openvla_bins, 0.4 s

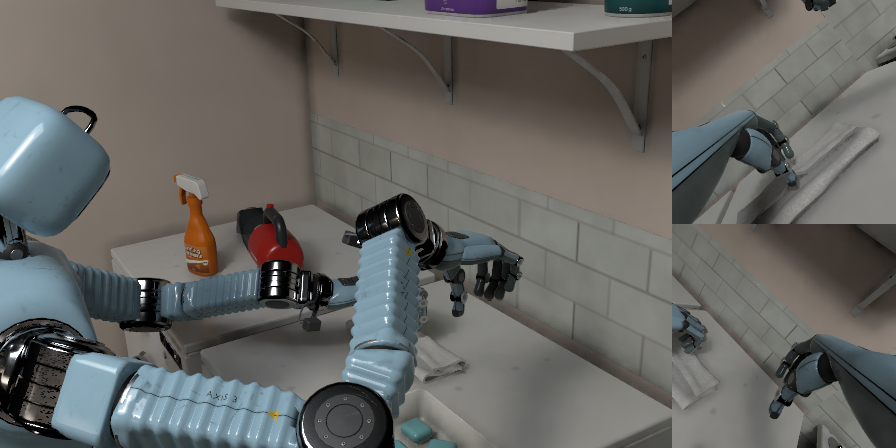R 197 107 1140, 13 90 41, 72 -37 59, 44, tips 16 59 128, 25 119 128, 6 119 127, -11 120 122, -28 123 106. L 119 183 1387, 38 83 42, -87 47 -14, 23, tips 16 -70 128, 25 -109 127, 7 -109 127, -11 -110 123, -28 -113 106. Camera 695, -6 -94 -34

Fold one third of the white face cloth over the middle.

128 128 128 128 128 128 103 128 128 128 128 128 128 128 128 128 128 128 128 128 128 128 128 132 129 128 128 128 54 128 128 128 128 128 128 128 128 128 128 128 128 128 128 128
